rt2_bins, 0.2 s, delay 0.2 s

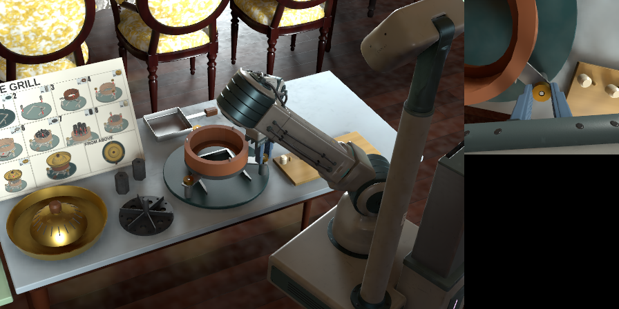R 426 -41 74, 0 0 -100, 2 -100 0, 25. Base. Camera -508 1067 1259, 53 -56 -63, -71 -71 3

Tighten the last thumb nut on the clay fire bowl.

0 128 128 128 128 128 128 171 128 128 128
